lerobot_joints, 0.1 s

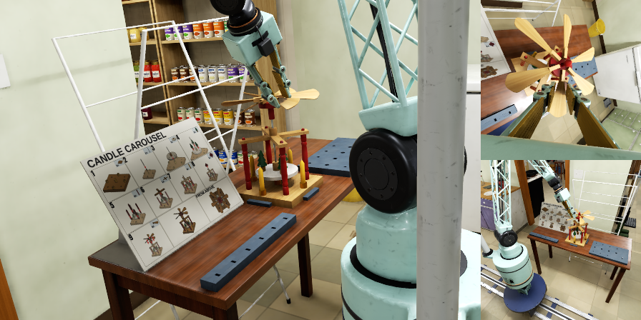R joints 37 10 128 -50 39 41, 395 -481 318, -12 -52 -85, -60 -64 47, 30. Torso joints 25. Base. Camera -14 801 579, 37 -87 -31, -93 -36 -11
{"j1.pos": 37.1, "j2.pos": 10.2, "j3.pos": 127.8, "j4.pos": -50.1, "j5.pos": 39.1, "j6.pos": 41.3, "grip.pos": 17, "t1.pos": 24.6, "forward.pos": 0.0, "left.pos": 0.0, "turn_left.pos": 0.0}

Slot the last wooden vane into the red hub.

{"j1.pos": 37.1, "j2.pos": 10.2, "j3.pos": 127.8, "j4.pos": -50.1, "j5.pos": 39.1, "j6.pos": 41.4, "grip.pos": 25, "t1.pos": 24.6, "forward.pos": -0.1, "left.pos": 0.0, "turn_left.pos": 0.0}
